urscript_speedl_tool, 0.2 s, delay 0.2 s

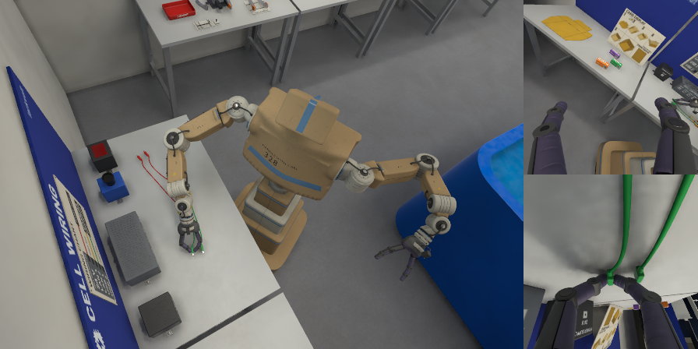R -106 1460 391, 18 76 -63, 98 -9 17, 3, tips 0 -11 145, 0 9 146. L 659 1162 272, -60 56 -57, -80 -42 43, 126, tips 0 75 146, 0 -74 147. Base. Camera 2276, 12 87 47, 99 -14 0

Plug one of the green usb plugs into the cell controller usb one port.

speedl(in_tool([-0.008, 0.003, -0.017, 0.00, 0.00, 0.00]), a=5) # right
rq_move(255) # right
set_thumb([0.000, 0.000, 0.000]) # right
set_index([0.000, -0.005, -0.002]) # right
speedl(in_tool([0.000, 0.000, 0.000, 0.00, 0.00, 0.00]), a=5) # left
rq_move(0) # left
set_thumb([0.000, 0.000, 0.000]) # left
set_index([0.000, 0.000, 0.000]) # left
set_base([0.000, 0.000, 0.00])
